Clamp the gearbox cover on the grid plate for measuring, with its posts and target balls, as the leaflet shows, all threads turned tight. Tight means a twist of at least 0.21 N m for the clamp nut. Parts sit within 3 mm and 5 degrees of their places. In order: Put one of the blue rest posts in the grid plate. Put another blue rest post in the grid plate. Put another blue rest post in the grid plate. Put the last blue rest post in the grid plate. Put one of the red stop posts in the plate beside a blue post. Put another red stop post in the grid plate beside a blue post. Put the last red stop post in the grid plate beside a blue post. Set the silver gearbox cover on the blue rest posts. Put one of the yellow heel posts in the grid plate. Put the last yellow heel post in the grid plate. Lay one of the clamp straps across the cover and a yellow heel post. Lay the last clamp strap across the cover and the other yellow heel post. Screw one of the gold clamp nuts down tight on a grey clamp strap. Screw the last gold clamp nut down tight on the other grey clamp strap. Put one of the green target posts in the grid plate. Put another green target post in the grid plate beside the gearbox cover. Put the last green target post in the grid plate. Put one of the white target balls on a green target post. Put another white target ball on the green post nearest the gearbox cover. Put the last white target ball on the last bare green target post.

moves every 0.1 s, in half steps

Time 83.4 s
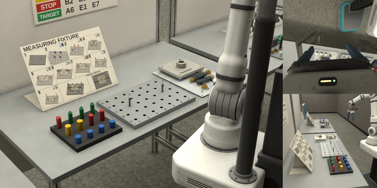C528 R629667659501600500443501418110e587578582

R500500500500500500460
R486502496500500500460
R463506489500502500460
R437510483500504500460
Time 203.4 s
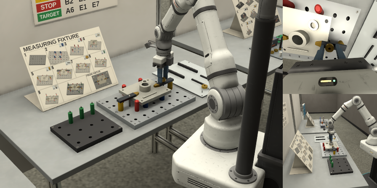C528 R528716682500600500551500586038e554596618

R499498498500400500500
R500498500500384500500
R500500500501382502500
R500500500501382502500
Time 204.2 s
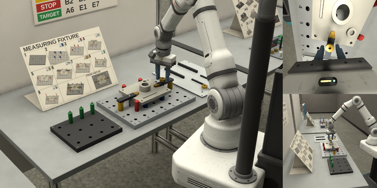C528 R528716682500600500411500545038e554596617

R500500500501382502500
R500500500500382500500
R502500499500380500500
R500500500500380500500
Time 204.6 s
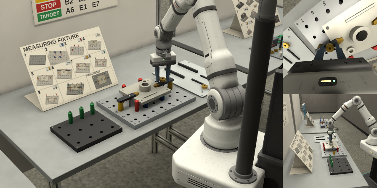C528 R528716682500600500407500463038e554596617

R500498500500382500500
R500498500500382500500
R500500500500382500500
R500500500500382500500
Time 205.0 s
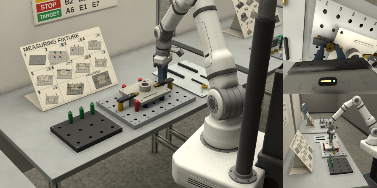C528 R528716682500600500465500406038e554596617

R500500500500382500500
R500500500501382502500
R500500500501382502500
R502500499500380500500
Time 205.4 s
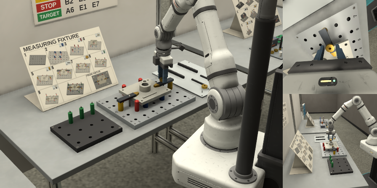C528 R528716682500600500546500411038e554596617

R500498500500380500500
R500500500500382500500
R500500500501384502500
R500500500500398500500
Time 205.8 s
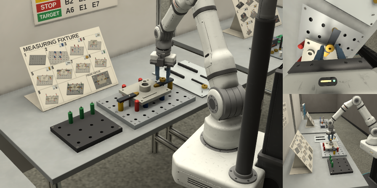C528 R528716682500600500593500464038e554596617

R500498500500416500500
R500500500500450500500
hold
hold
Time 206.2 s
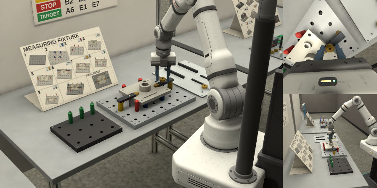C528 R528716682500600500600500503038e554596617

R500500500500500500462
hold
hold
hold
hold
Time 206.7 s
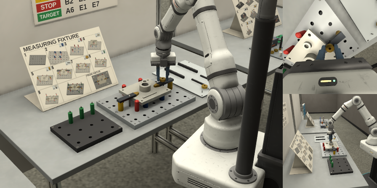C528 R528716682500600500600500503029e554596617

hold
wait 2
R502498499500548500500
R502498499500594500500
R500498500500616500500
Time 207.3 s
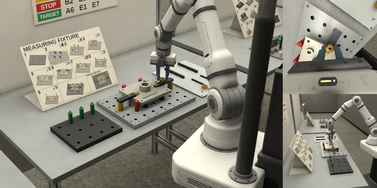C528 R528716682500600500593500463029e554596617

R500498500500618500500
R500498500500618500500
R500498500499618498500
R500498500499618498500
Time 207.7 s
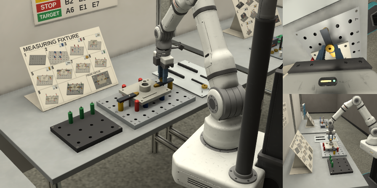C528 R528716682500600500535500406029e554596617

R500498500500620500500
R500498500500620500500
R500498500500618500500
R500498500500618500500
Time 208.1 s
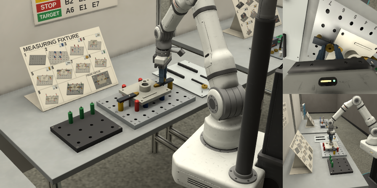C528 R528717682500600500454500411029e554596617

R500498500500618500500
R500498500499620498500
R501498502499620498500
R501498502500618500500
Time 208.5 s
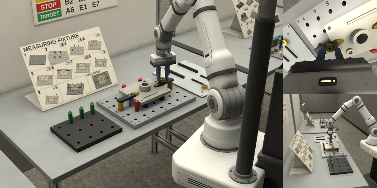C528 R528717682500600500403500475029e554596618

R501498502500618500500
R501498502500618500500
R501498502500618500500
R501498502501618497500
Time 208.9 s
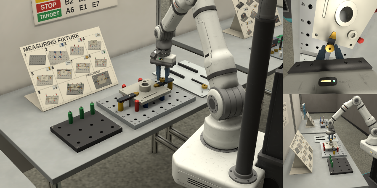C528 R528717682500600500417500555029e554596618

R501498502499620498500
R503498501499620498500
R503498501500618500500
R503498501499618498500
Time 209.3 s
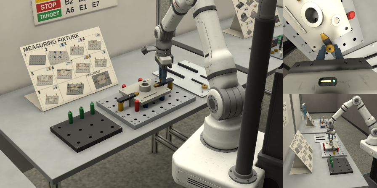C528 R528717682499600500485500599029e554596618

R503498501499618498500
R503498501499618498500
R502498499499612498510
R502496499499572498509
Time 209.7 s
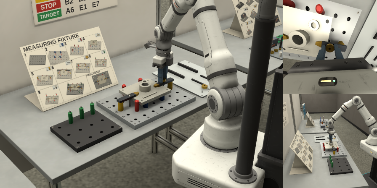C528 R528717682500600500560500580032e554596618

R502496499500530500500
hold
hold
hold
R500504500500484500500
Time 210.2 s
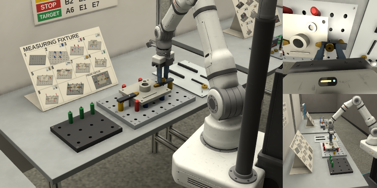C528 R528716682500600500565500576038e554596617

R500506500500464500500
R500504500500430500500
R500502500500400500500
R500500500500384500500
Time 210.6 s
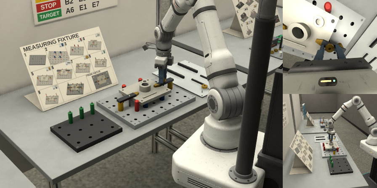C528 R528717682500600500525500597038e554596618

R500500500501382502500
R500500500501382502500
R502500499501382502500
R500500500500382500500
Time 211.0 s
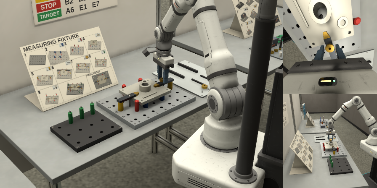C528 R528717682500600500445500583038e554596618

R500498500500382500500
R500498500500380500500
R500500500500380500500
R500500500500382500500
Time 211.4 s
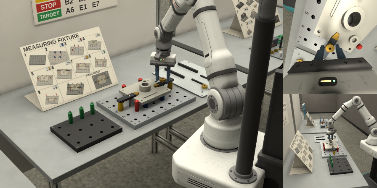C528 R528717682500600500401500514038e554596618

R500500500501382502500
R500500500501382502500
R502500499500382500500
R500500500500382500500
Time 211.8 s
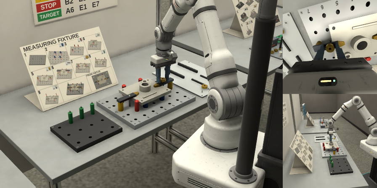C528 R528717682500600500423500436038e554596618

R500498500500382500500
R500498500500382500500
R500500500500380500500
R500500500500380500500
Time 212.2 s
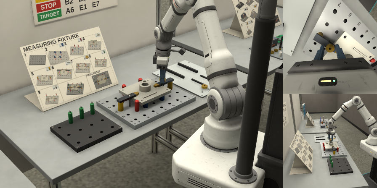C528 R528717682500600500496500400038e554596618

R500500500501382502500
R500500500501382502500
R502500499500382500500
R500500500500382500500
